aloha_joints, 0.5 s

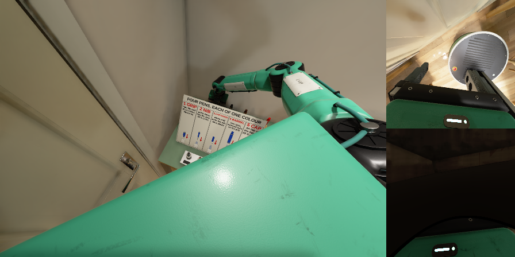R joints 59 40 -103 53 -96 48 -113, 628 -452 846, 5 -6 -100, -74 -67 0, 11. L joints -36 24 -20 94 8 -53 25, 130 289 706, 0 0 -100, 0 -100 0, 110. Torso joints 903. Base. Head -26 60. Camera 113 -30 1677, 45 -22 -87, -43 -90 0
[-0.624, 0.417, -0.341, 1.646, 0.142, -0.919, 0.434, 1.00, 1.027, 0.704, -1.795, 0.923, -1.673, 0.833, -1.975, 0.10, 0.903, 0.000, 0.000, 0.000, -0.450, 1.050]

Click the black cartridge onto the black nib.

[-0.624, 0.417, -0.341, 1.646, 0.142, -0.919, 0.434, 1.00, 1.031, 0.708, -1.796, 0.931, -1.675, 0.836, -1.970, 0.00, 0.903, 0.000, 0.000, 0.000, -0.450, 1.050]
